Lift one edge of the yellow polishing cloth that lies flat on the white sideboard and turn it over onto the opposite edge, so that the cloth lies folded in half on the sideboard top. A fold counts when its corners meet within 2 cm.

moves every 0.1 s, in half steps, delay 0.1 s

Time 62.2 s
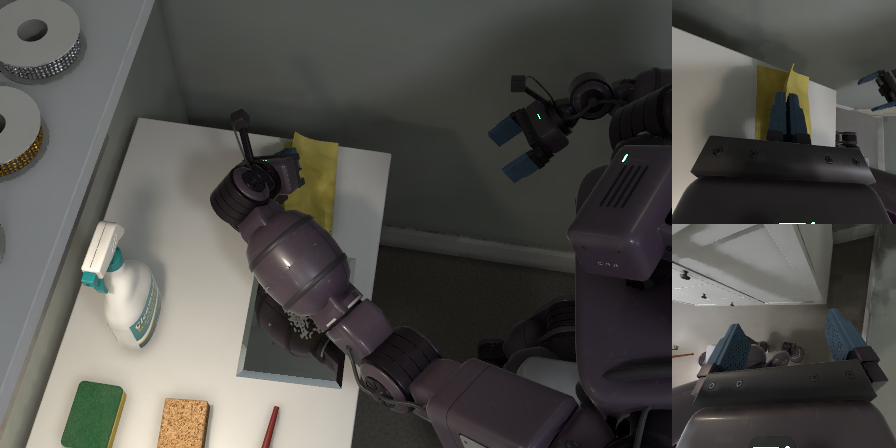C561 R586783445428564474493530595094e700741430 L490770434539555574590461482002e532760339

hold
hold
hold
L500502500500500500540
L500502500500500500540
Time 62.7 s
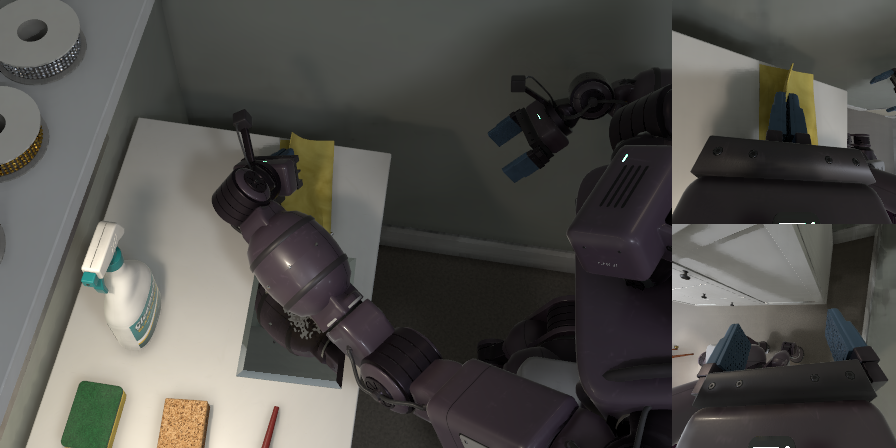C561 R586783445428564474493530595094e700741430 L489771435536556574592466482002e532760338

L500500500500500500540
L500500500500500500536
hold
hold
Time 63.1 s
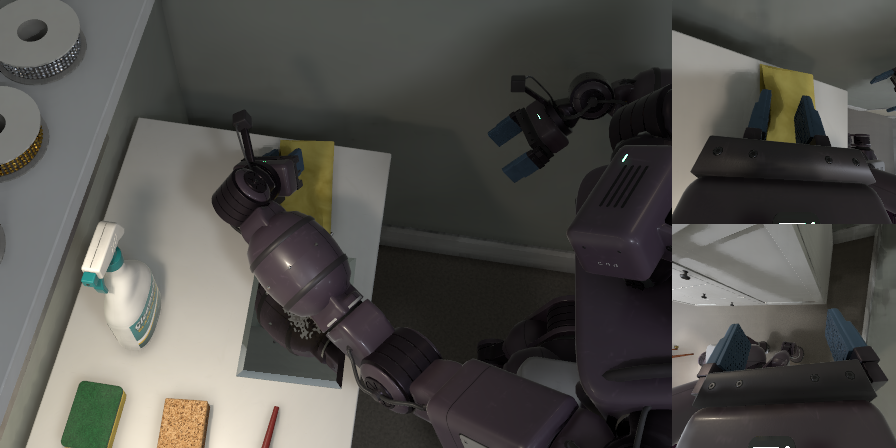C561 R586783445428564474493530595094e700741430 L489771435536556574592466482039e532760338

L500498500501500502500
L499492498503496510500
L496484495503492518500e504520482
L498480494503494520500
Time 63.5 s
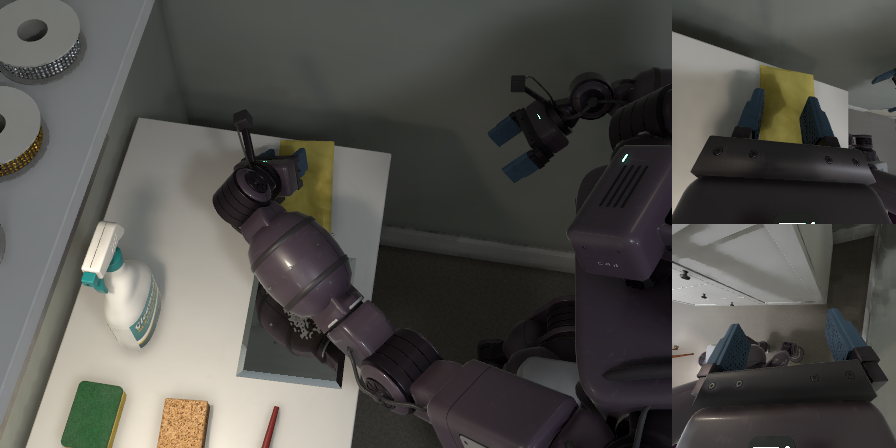C561 R586783445428564474493530595094e700741430 L489771435533557575593469482046e533762338

L500482493501498519500
L500488497501500512500
L502496499
hold
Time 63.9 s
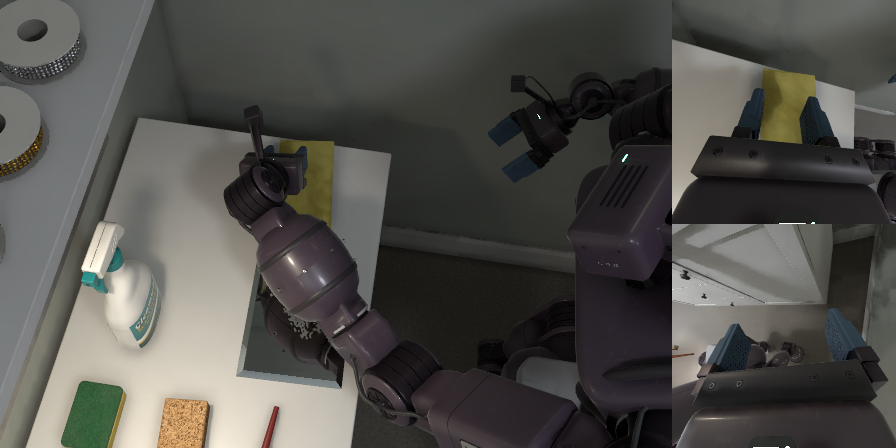C561 R586783445428564474493530595094e700741430 L489767433524559577597481484046e533764335

hold
R500498500 L500496500
R498488501500500503500e503502498 L498482501501500502500e502484499
R497472500501500504500e506502501 L498462501e504456499
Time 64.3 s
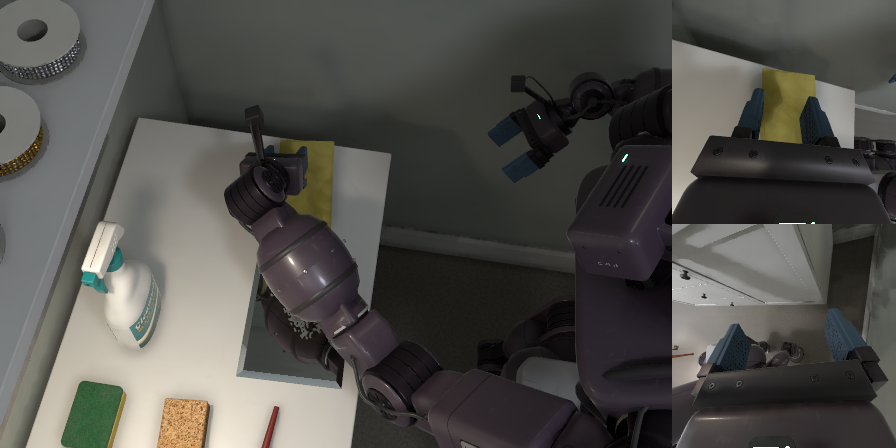C561 R586783445428564474493530595094e700741430 L489767433524559577597481484046e533764335

R500458500e509498506 L500444500501500504500e510432500
R502450499e508494511 L504444499e514424499
R500450500500500500500e508494514 L502454499e514424499
R500456500e505494514 L497464500e514424499
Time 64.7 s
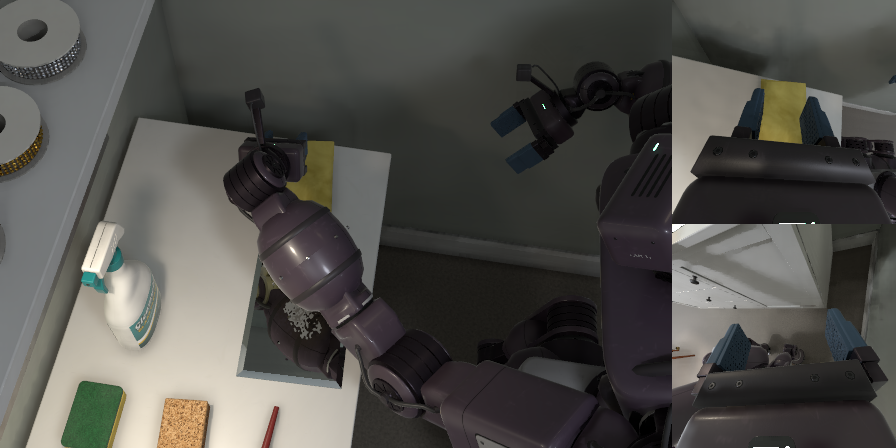C561 R585774445426563475493530595094e702740431 L489756434522559577597484484046e535752335

R503466500499500498500e504496512 L500472500500500497500e516424501
R503478500499500496500e502498509 L500488500499500496500e520424503
R502494499 L500508500e512456503
R500502500500500497500
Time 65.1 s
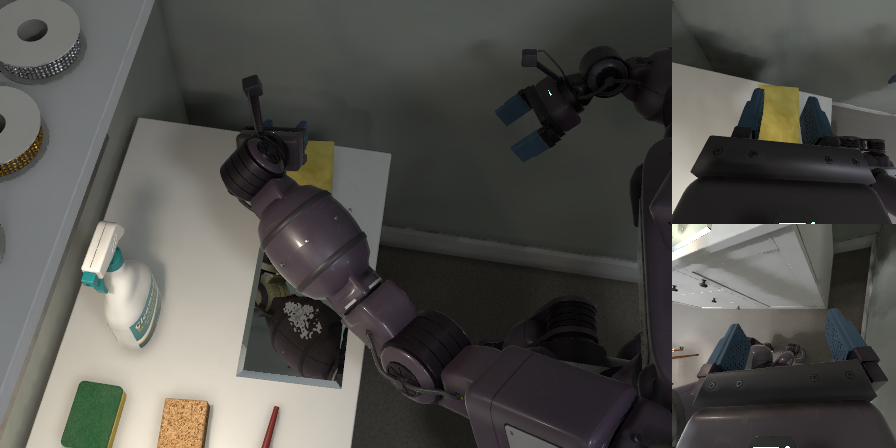C561 R586767445427563474493530595094e703739434 L489749433524559577597482484046e538735336

R498502501 L497508500499498498500
L496492501
hold
L500498497
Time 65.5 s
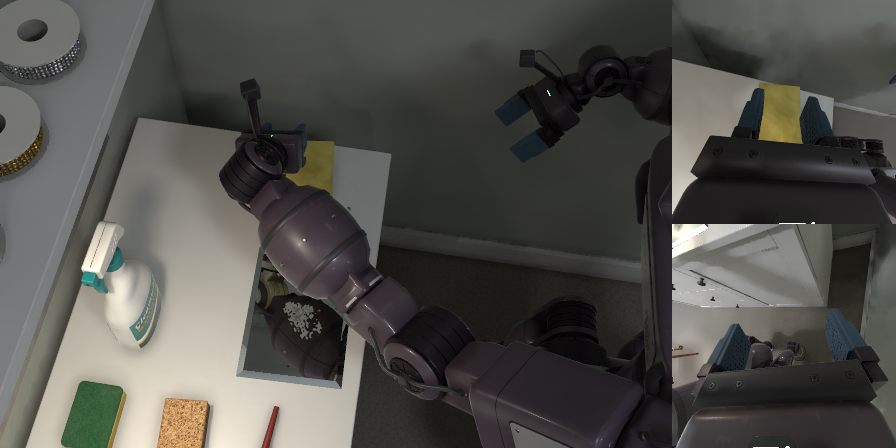C561 R585767445428564475493530595094e702739434 L489751433524559577597481485046e538734336

L503506483499500506500
L511508467497500510500
L518512450495502516500
L521520440494502519500
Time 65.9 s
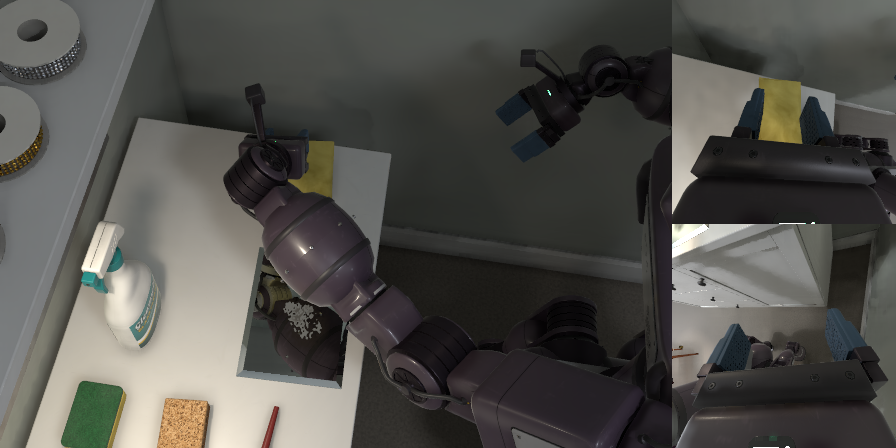C561 R586767445428564475493530595094e702739434 L490752430521561577598484485046e540739333

L523532431493500520500
L524540428492500523500
L519546439492502523500
L512548456491502519500
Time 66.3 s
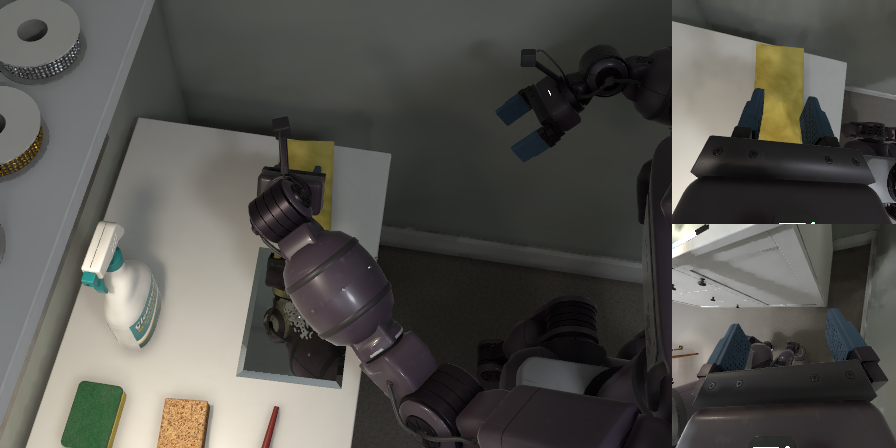C561 R586767445428564475493530595094e702739434 L495758416511567573599500485046e545754320

L507542475495500514500
L503534488497500510500
L499526496
L496522501
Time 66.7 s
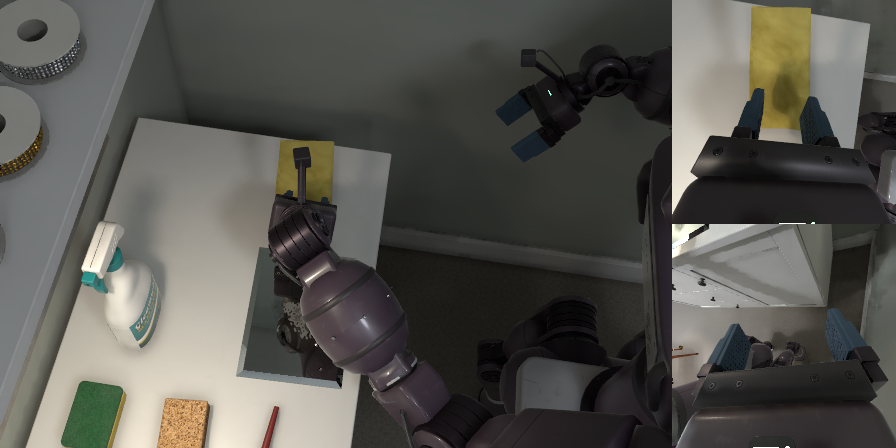C561 R586767444428564475493530595094e702739434 L497767409504571570598510485046e549760314

L494520502
L493520500
L493520500
L494516502
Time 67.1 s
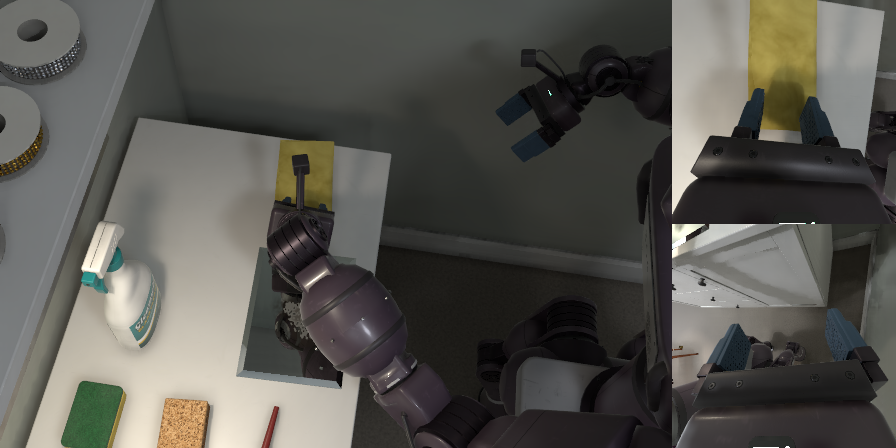C561 R586767445428564475493530595094e702739434 L495772409504571570598510484046e550761314

L498510501
hold
L500500500
L500500500498500501500e494498495
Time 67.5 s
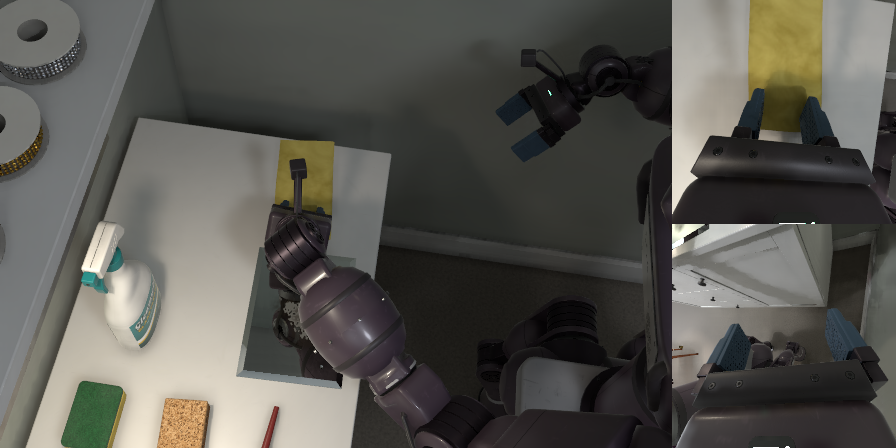C561 R586767445428564475493530595094e702739434 L495774409504571570598510484046e550761314

hold
hold
L497490500
L499478498502500499500
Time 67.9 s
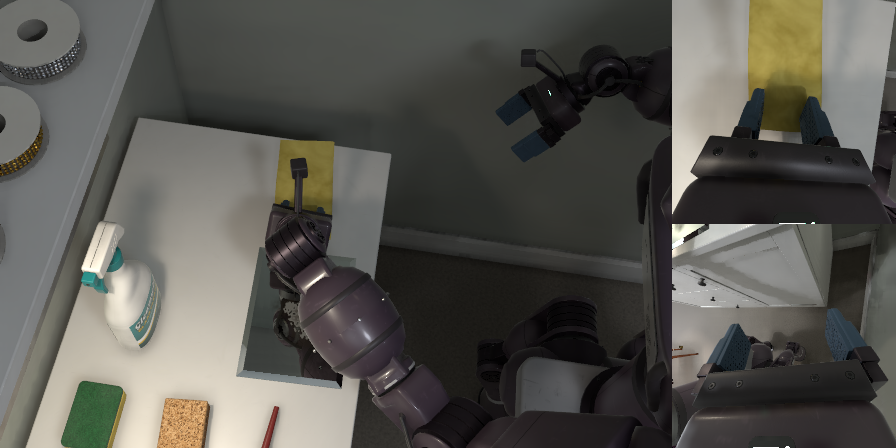C561 R586767445428564475493530595094e702739434 L495774409503572570598511484046e549761313

L498460497500500497500
L498448491499500496500
L503440478504500492500
L510444463510500490500
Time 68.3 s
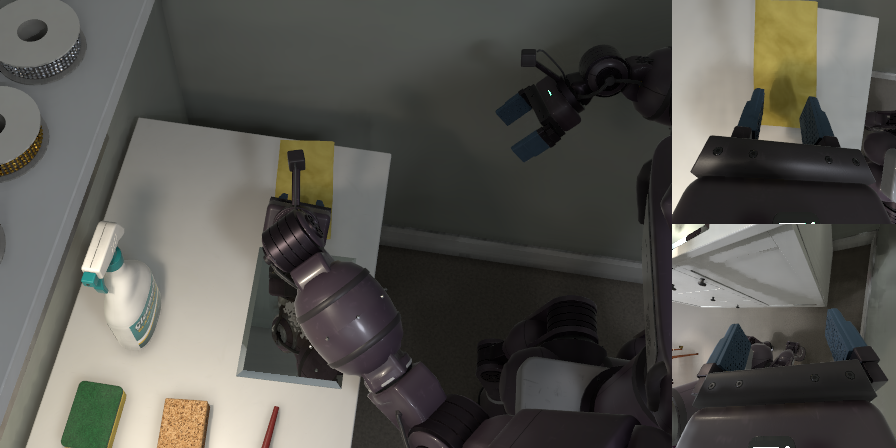C561 R586767445428564475493530595094e702739434 L494766408504571570598509484046e547759313

L518442450510500490500
L525442447511502492500
L526450454510502493500
L521466465508502494500
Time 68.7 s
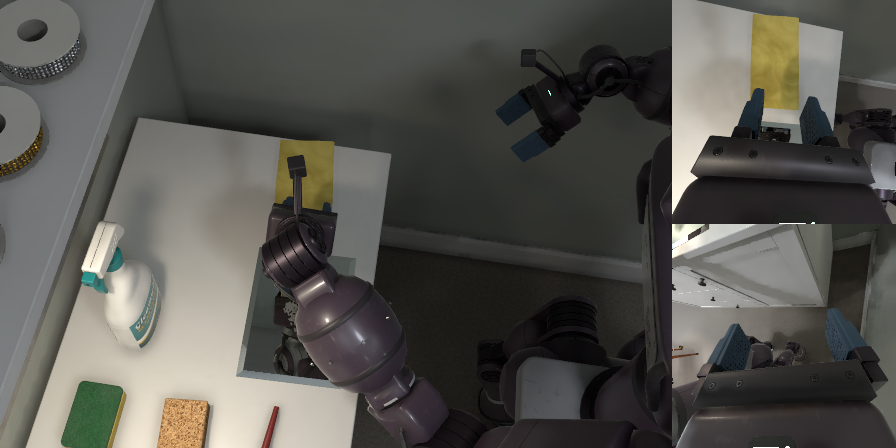C561 R586767445428564475493530595094e702739434 L498754399509566575599504485046e548762308

L513482481
L505496494502500499500
hold
hold
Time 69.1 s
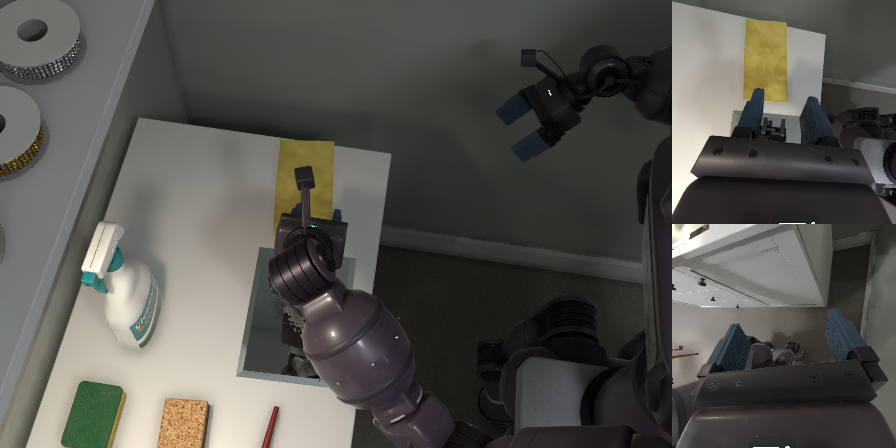C561 R586767445428564475493530595094e702739434 L501749394511562577599502484046e550764306

hold
hold
hold
hold
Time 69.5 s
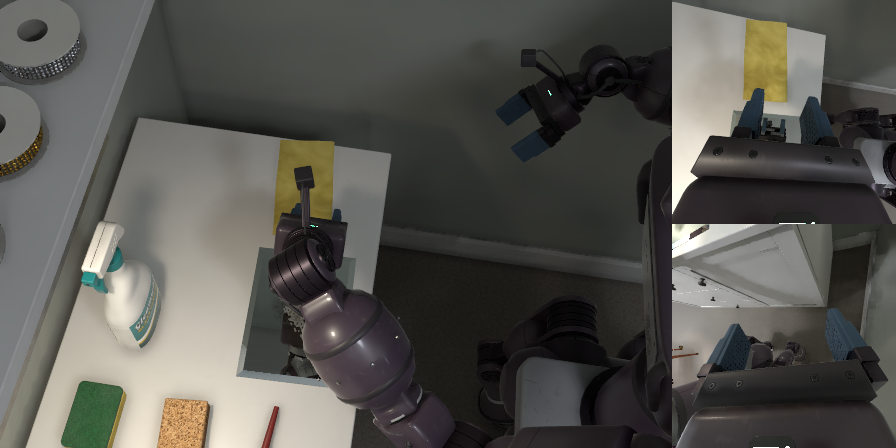C561 R586767445428564475493530595094e702739434 L501749394511562577599502484046e550764306

hold
hold
